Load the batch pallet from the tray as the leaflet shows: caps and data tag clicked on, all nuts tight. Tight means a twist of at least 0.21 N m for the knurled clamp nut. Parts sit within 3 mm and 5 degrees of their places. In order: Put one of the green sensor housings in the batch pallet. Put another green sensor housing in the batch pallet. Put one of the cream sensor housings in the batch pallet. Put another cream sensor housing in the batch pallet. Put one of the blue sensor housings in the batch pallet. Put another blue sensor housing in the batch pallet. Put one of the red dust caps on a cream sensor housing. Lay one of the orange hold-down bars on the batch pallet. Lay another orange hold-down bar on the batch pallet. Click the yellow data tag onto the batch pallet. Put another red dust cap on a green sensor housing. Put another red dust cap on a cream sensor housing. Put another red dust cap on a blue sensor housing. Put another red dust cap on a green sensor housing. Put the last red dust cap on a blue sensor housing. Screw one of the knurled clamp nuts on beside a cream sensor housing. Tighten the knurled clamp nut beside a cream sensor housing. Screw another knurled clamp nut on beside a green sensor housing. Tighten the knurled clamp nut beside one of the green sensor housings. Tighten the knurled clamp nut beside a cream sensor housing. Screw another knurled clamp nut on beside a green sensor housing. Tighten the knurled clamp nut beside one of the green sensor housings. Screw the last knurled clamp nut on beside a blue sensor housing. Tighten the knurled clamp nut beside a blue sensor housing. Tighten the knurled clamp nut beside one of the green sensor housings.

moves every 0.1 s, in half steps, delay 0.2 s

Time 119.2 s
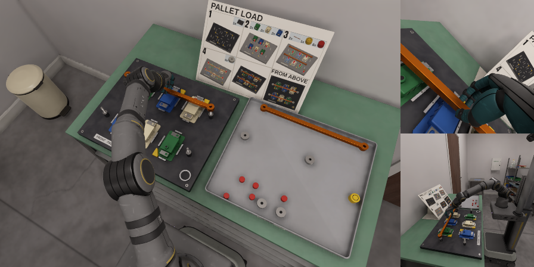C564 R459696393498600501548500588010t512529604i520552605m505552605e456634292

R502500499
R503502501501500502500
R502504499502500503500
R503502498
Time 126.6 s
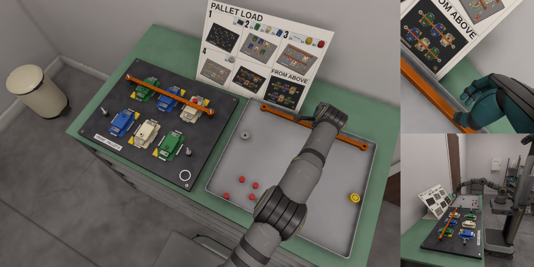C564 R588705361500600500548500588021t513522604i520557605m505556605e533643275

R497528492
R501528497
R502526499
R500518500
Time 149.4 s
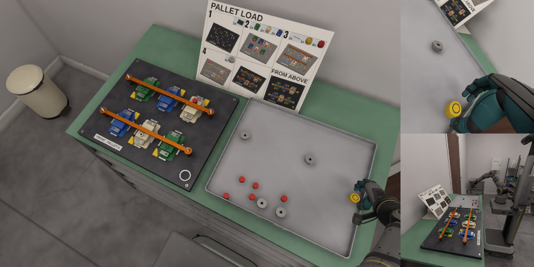C564 R608705295501600499523501597039t513513604i520565605m505566605e544625234

R506532510t500503500i500497500m500497500
R506540510t500508500i500492500m500492500
R504536507t500512500i500489500m500488500
R502522503502500499500t500511500i500489500m500488500
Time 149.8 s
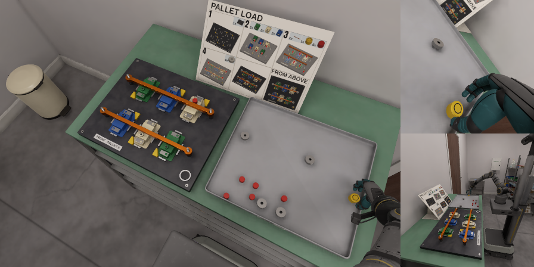C564 R608710297500600499523501597033t513516604i520562605m505562605e546627234

R501512502t500510500i500490500e503506505
Rt500501499i500500499m500500499
Rt501506498i499499499m500499498
Rt501511496i499497498m500497497
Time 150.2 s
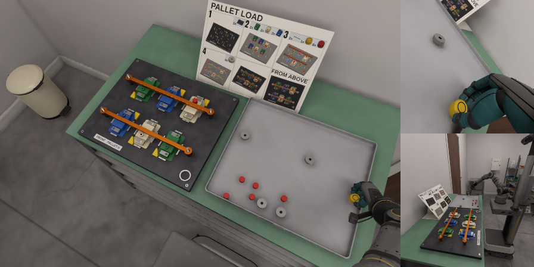C564 R609712297501600500524500597022t513520605i521555606m505555606e547629235

Rt501511497m500496499
Rt501511498i499495499m500495499
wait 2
R500500500
R500494500
R500488500
R500476500
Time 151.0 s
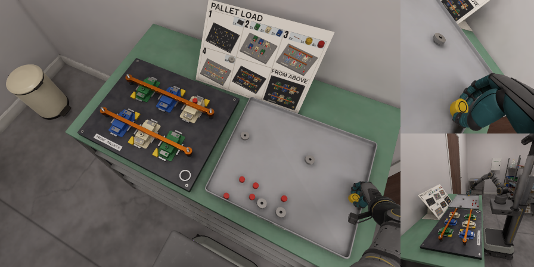C564 R609712297501600500523500597021t513522604i520556605m506555605e547629235

R500466500
R500464500
R500468500
R500480500
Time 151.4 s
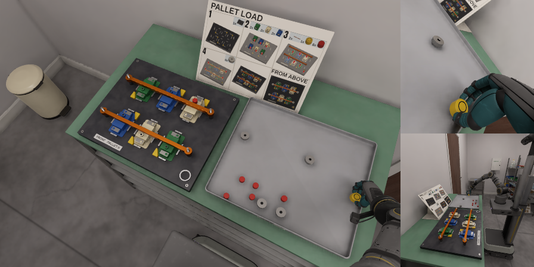C564 R609708297501600500523500597021t513522604i520556605m506556605e545626235

hold
hold
hold
R479498504500492500500
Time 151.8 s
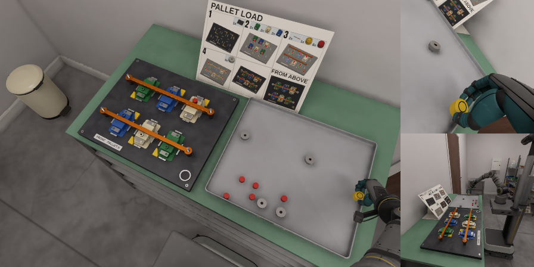C564 R609705297501600500523500597021t513522604i520556605m506556605e544625235

R453498508500480500500
R414496514500464500500
R384494519500452500500
R360492522498442501500
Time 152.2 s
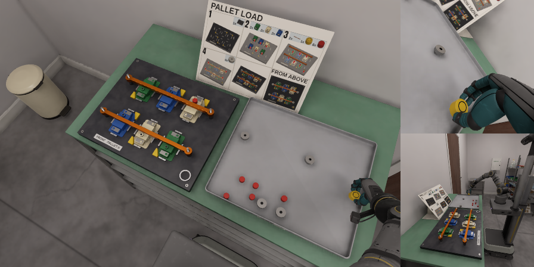C564 R602705298501600500514500599021t513522604i520556605m506556605e543623234

R351492523498440501500
R347490523499438503500
R346490521501440502500
R344490523501440502500
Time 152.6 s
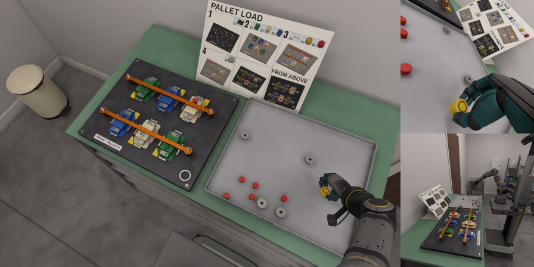C564 R578703302501600500480500598021t513522604i520556605m506556605e536617232

R345492524498442501500
R347492523498442501500
R347490523499440503500
R348490522499440503500
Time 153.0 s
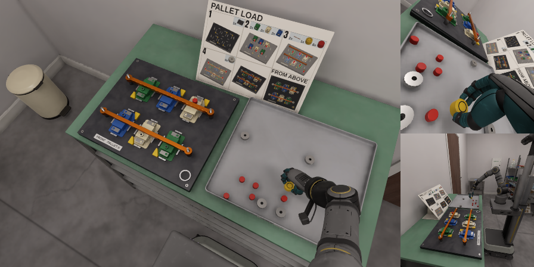C564 R551702306501600500447501585021t513522604i520556605m506556605e529612233

R348490522499440503500
R348492522500442500500
R348494522501442502500
R347496520501442502500
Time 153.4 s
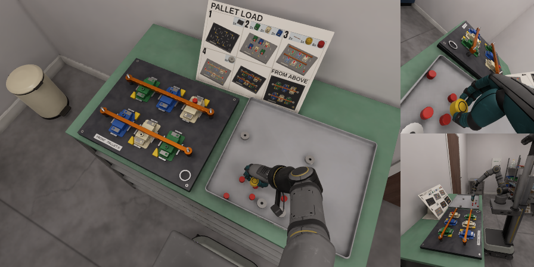C564 R524700310501600500421500561021t513522604i520556605m506556605e524610237

R349498519499440503500
R350498521500440500500
R353502522500440500500
R369510521500446500500
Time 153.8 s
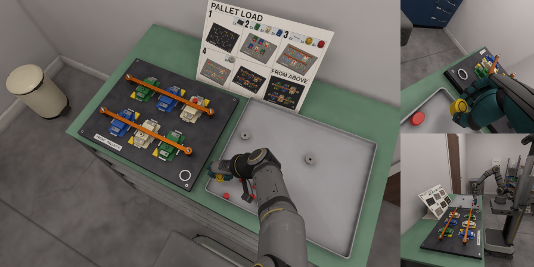C564 R497700314500600500405500530021t513522604i520556605m506556605e522610244

R390516517499456503500
R426520511501470502500
R457520506501482502500
R482516502
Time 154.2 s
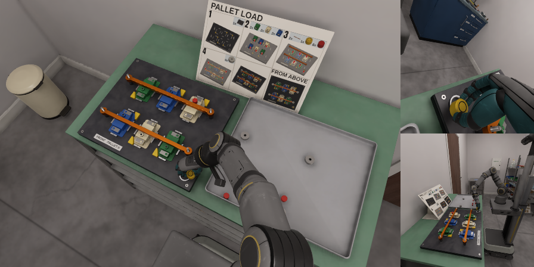C564 R477702317500600500400500502021t513522604i520556605m506556605e522615256

R494508502500496500500
hold
hold
hold
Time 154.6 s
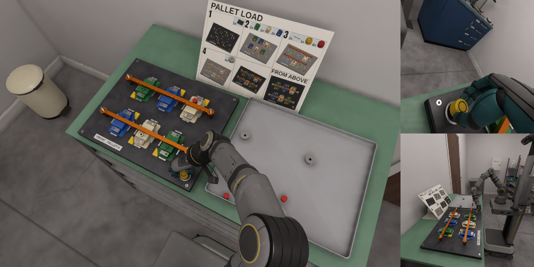C564 R474705318500600500400500497021t513522604i520556605m506556605e522617259

hold
hold
R503498498
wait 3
R504500502
